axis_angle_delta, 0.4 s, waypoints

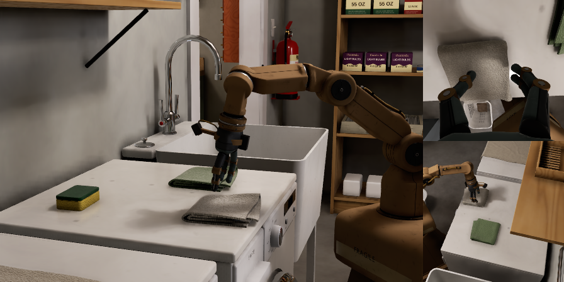R 464 -148 65, 13 -15 -98, -71 -71 1, 57, tips 0 -36 122, 10 34 123, -10 35 123. Camera 1028 967 415, -43 -88 -20, -90 44 -1

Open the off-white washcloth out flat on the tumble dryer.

position: -2.7 -8.7 0.9; rotation: -0.70 -0.72 0.01 6.6; gripper: 5.7; thumb: 0.0 0.0 0.0; index: 0.0 0.0 0.0; middle: 0.0 -0.1 0.0
